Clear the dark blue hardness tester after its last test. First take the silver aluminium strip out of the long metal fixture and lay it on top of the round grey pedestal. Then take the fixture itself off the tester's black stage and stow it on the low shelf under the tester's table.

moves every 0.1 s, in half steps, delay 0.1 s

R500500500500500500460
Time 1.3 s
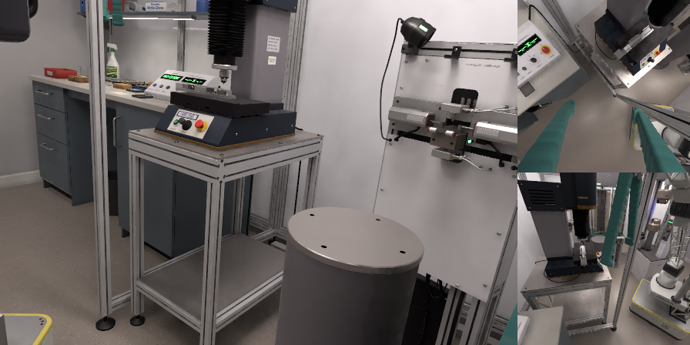C517 R354482647500600500507500400190e318437539

R494510498500500500460
R485526496497500500460
R474550495494502501500
R464578495493504499460
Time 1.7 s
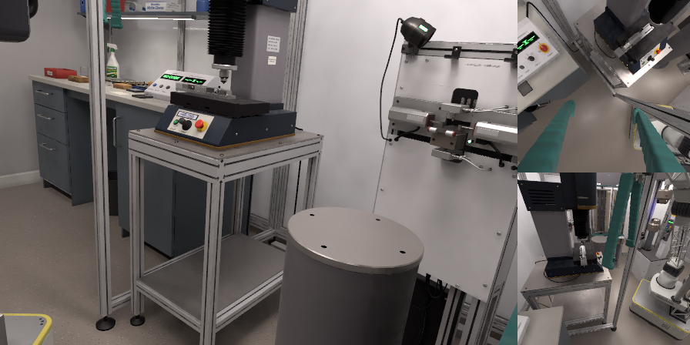C517 R352486647500600499507499400186e316436538

R460594489494504501460
R461600488496502499460
R469604488497502500460
R469604488497502500460
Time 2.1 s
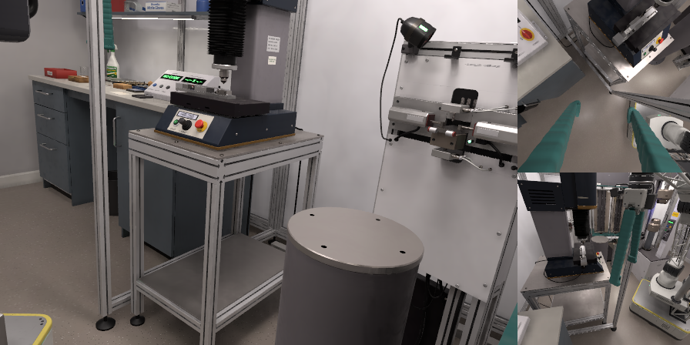C517 R344507645500600493505493400151e311432533

R473604489497502500460
R474604488499502502460
R478604486500504500460
R479604484500504500460
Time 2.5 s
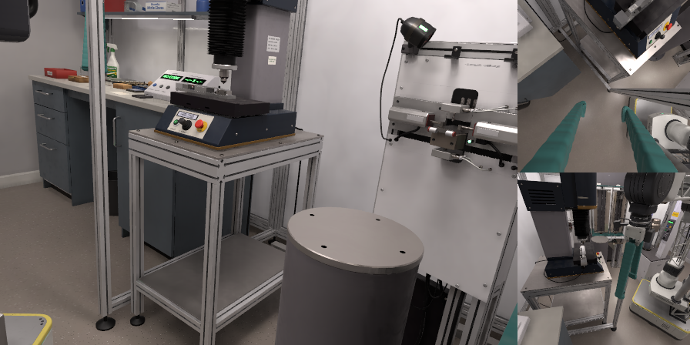C517 R339530642500599490503490401115e307430529

R481606485500502500460
R482606484502502501468
R482604484
R485604481503502500500
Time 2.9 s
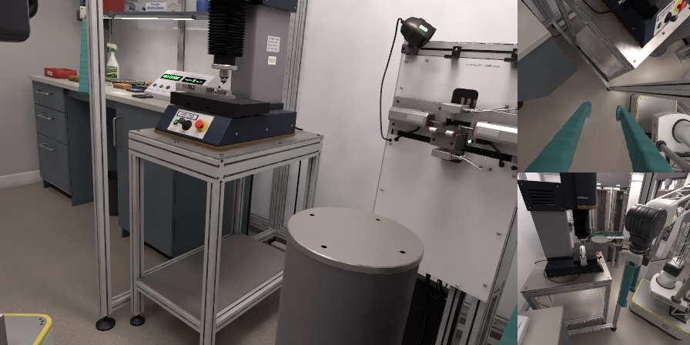C517 R335552639500599489501489401079e306429527

R485606481501502498500
R486606476501504498500
R484604475
R485602471504502501500
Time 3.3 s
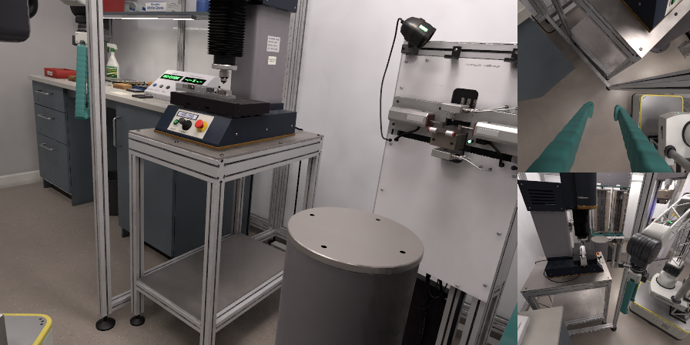C517 R332575635500599489499489401070e305429528

R484602468504502501500
R485602463503504500500
R485600461504504498500
R486598456506502499500
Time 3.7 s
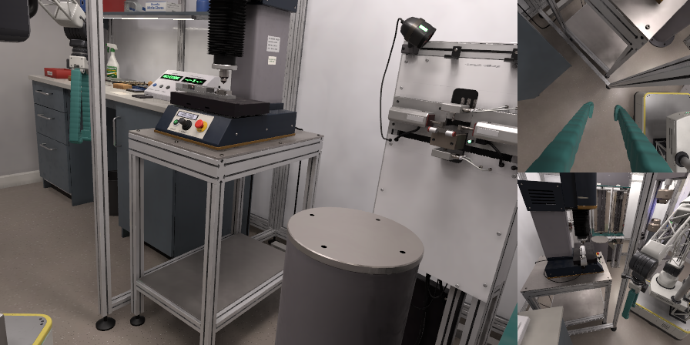C517 R328598628500600490497490401070e304429528

R486594449506502499500
R487592445506504499500
R488588437506504499500
R491584430506502499500
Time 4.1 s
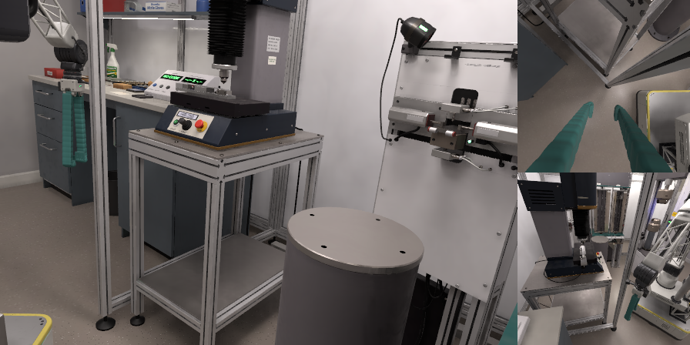C517 R326618617501600494495494400070e304429528

R495578425504502501500
R500572419504502501500
R505564412503502500500
R512554406503502500500
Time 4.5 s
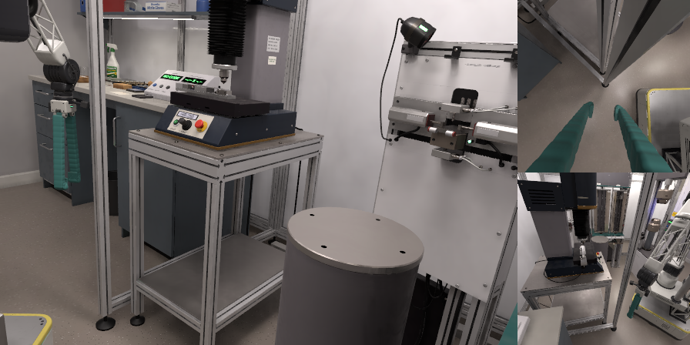C517 R325635600501600498493498400070e305428526

R522542403
R536530401500504500500
R548514406
R560498410498502499500
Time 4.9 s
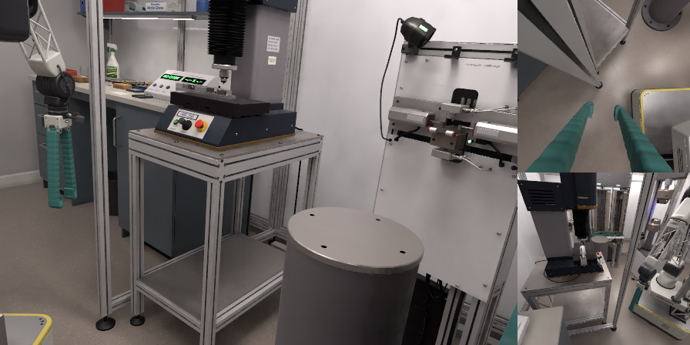C517 R331643580500600500491500400070e309426520

R568480419500502497500
R575466426498504496500
R576448440496504495500
R575434455496504495500
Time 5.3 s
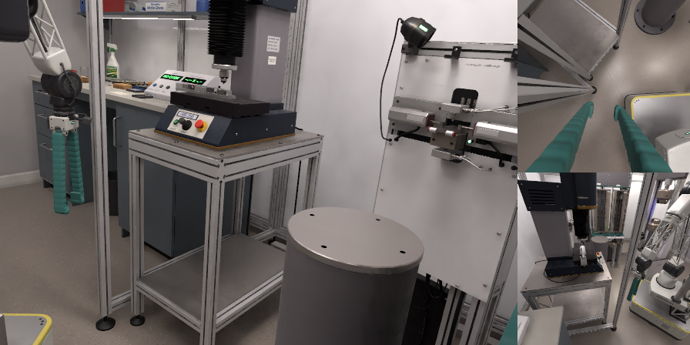C517 R345638563500600502489502401070e315422507

R570420468496504495500
R564412479496504495500
R561404489498504493500
R555402497499504494500
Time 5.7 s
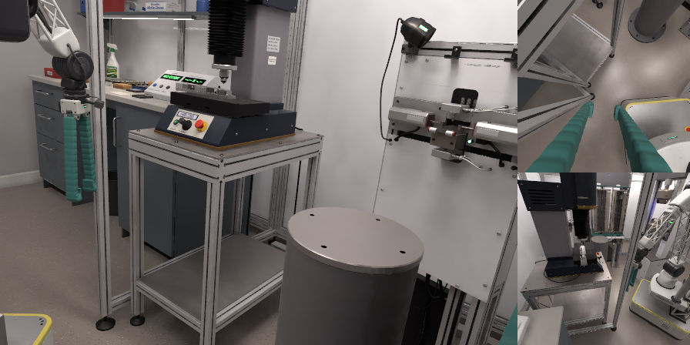C517 R360622557501600503486503401070e313417489

R552400505499506494500
R550398511499506494500
R547398514499506494500
R547398518501506496500
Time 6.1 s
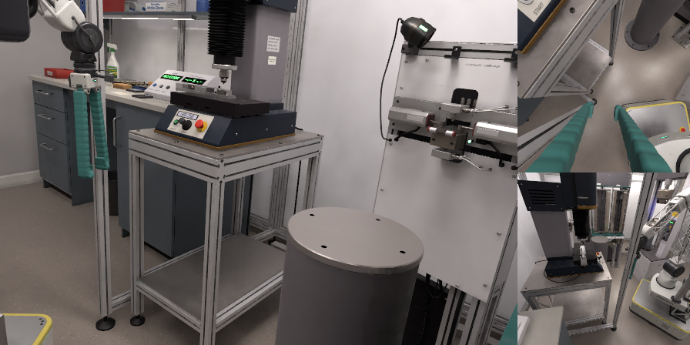C517 R370601558504600504483505402070e307413476

R546398523502506494500
R544398524502506494500
R544400529504508495500
R546402533505510494500
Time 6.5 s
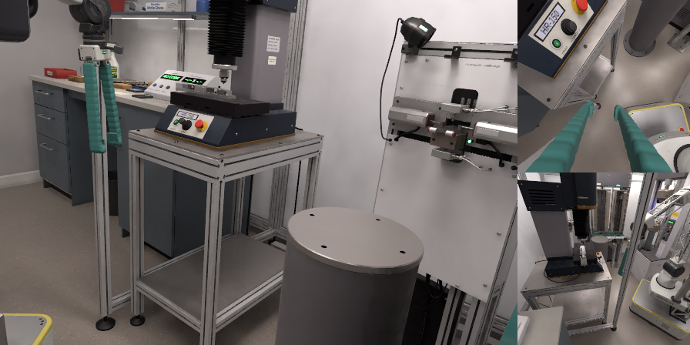C517 R380580563507600506478507403070e302412469

R546402535506510492500
R548404540506510492500
R551406542508510493500
R551408545508512493500
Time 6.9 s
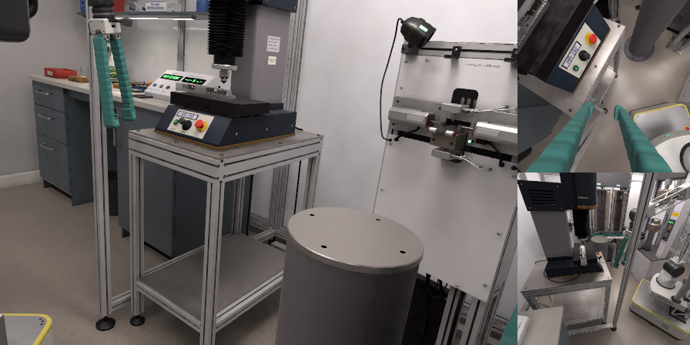C517 R390559570512599510471513405070e300412466

R553412549508512493500
R554418554511514493500
R558422560512514491500
R559426564512514491500
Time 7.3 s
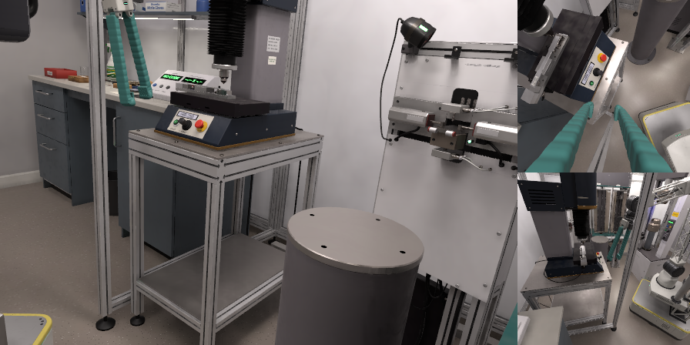C517 R401541580516598514463520409070e302412468

R564436567512516491500
R566442571513516490500
R568448575514516488500
R570454577514516488500
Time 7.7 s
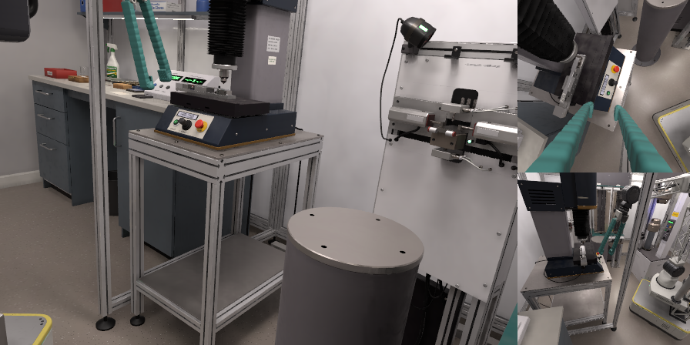C517 R414528595523595519455528415070e307413475

R572462581514516488500
R570468582514516488500
R562476573513514490500
R548484555512512491500
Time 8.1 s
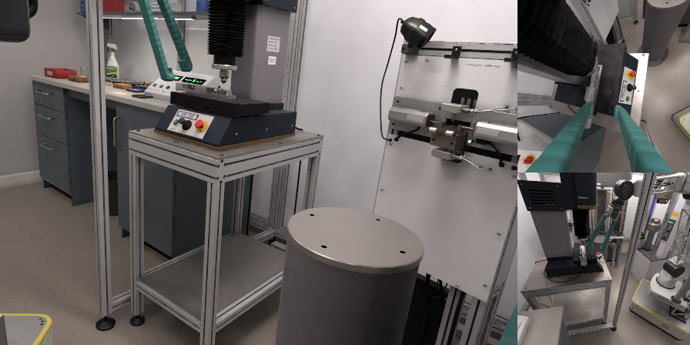C517 R429520611531592524447538424070e314416485

R533490539511508493500
R524494528506506495500
R515496517
R506498505502500497500
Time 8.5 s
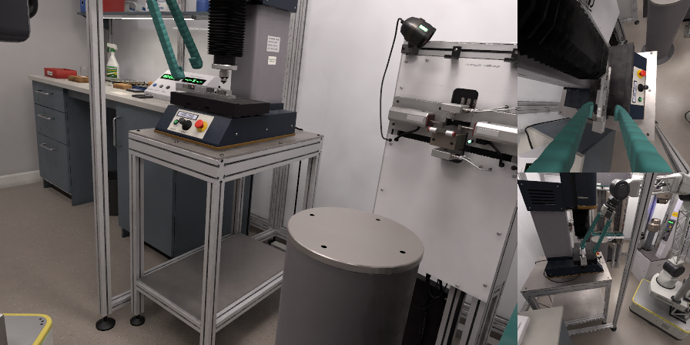C517 R436519619536590525444542429070e318418491

hold
hold
hold
hold
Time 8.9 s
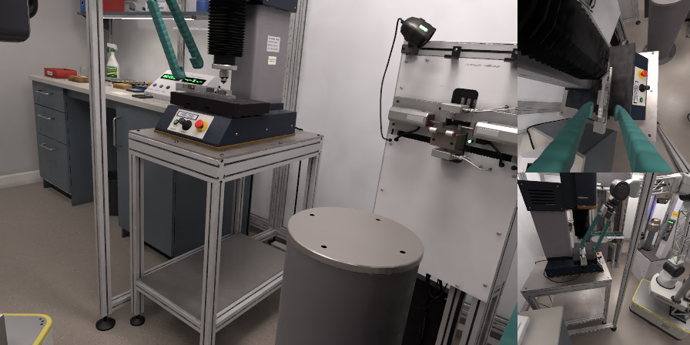C517 R436519619536589526445544429070e318418490

hold
R502502501500500500466
R509516507498502503500
R517532513494502505500
R519542517491500505500
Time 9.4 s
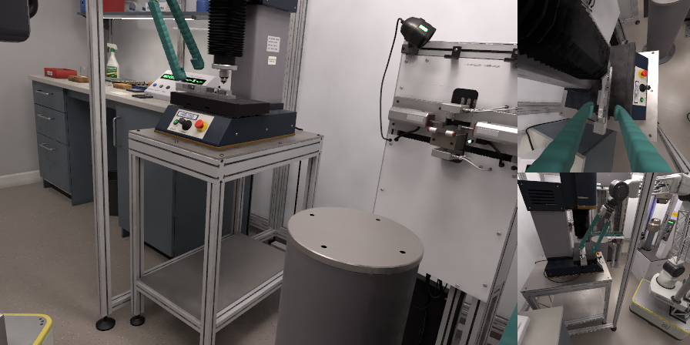C517 R437520620536590525443542429069e319418492

R519538515491500505500
R514530511
R511524509497502500500
R505516504
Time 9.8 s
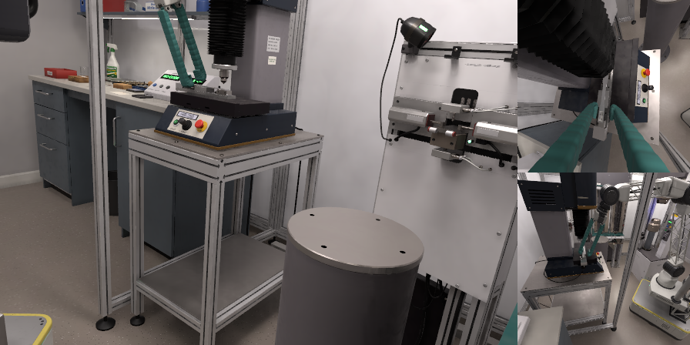C517 R441528623532592520442536427036e327422501

R506516502500500500500
R499508494500496500500
R493502487500492500500
R488498483500486500500
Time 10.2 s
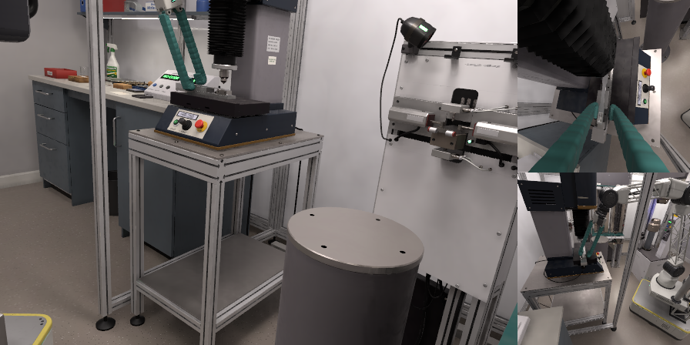C517 R441531623532593520443536426036e328423502

R491500483499482502500
R487500487497480500500
R485500493497478500500
R483500499496482502500
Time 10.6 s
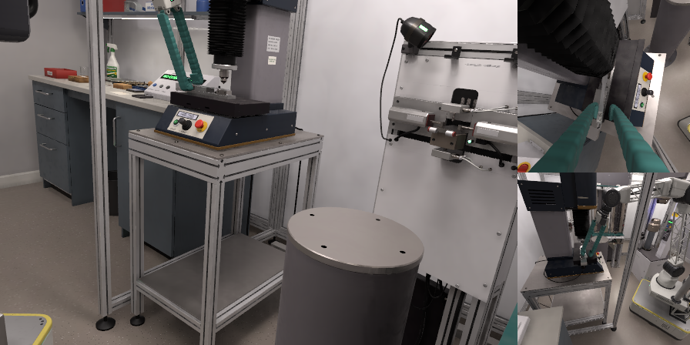C517 R438531620530593523453535419036e326421498

R489506504495488504500
R494506505
hold
hold
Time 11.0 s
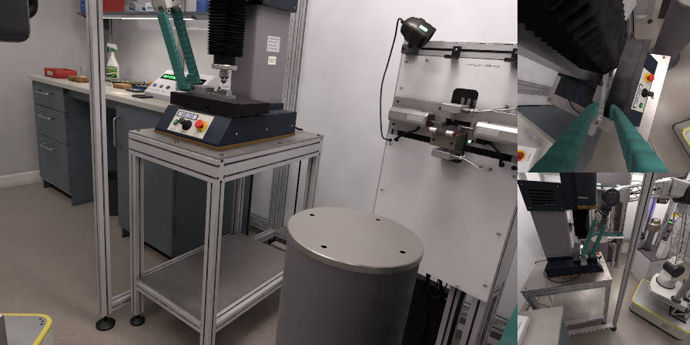C517 R436531621527594523459533415036e326421498

R500498500500500500473
hold
hold
R500500500
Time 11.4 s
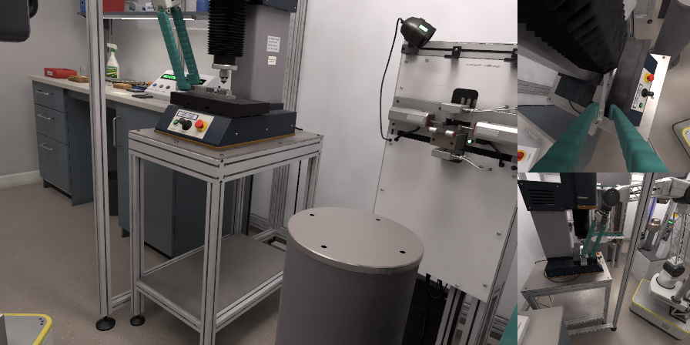C517 R436531621527594523459532415033e326421498

hold
hold
hold
hold
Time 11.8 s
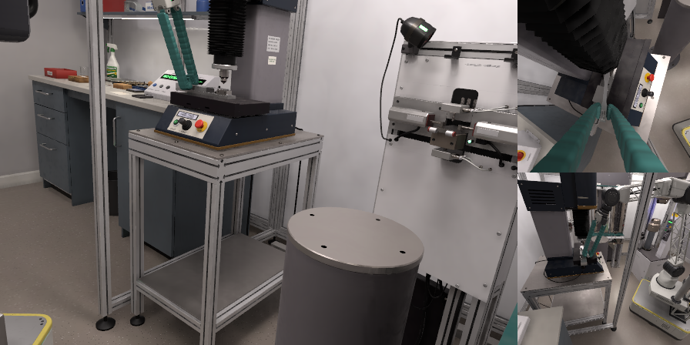C517 R436531621527594523459532415018e326421498

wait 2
R500496500
R498492499
R493490492
R488492483
R483494477
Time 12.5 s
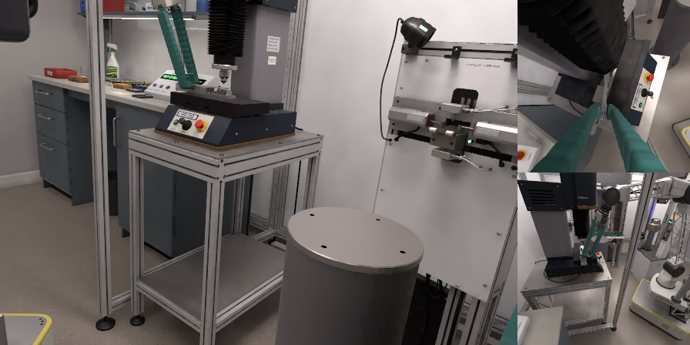C517 R436530620526594523459532415018e326421498

R478496473
R481498475
R486496482
R492498491
